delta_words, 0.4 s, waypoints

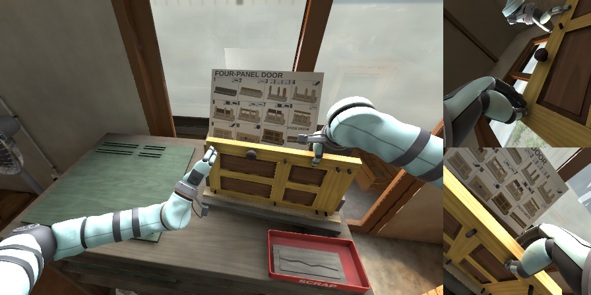R 250 366 401, 0 100 -1, 25 1 97, 16, tips 13 23 104, 20 52 105, 5 51 105. L -36 376 445, 26 0 97, -42 90 11, 1, tips 13 -32 104, 20 -45 105, 6 -46 106. Base. Head 14 36. Camera 1461, -1 62 78, 100 1 0

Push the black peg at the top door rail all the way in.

R left 1 tipaway 0 close 15t502522492i498490497m499488494 L down 1 away 4 tipaway 0 close 1t500497499i500500500m500504498 B500500500
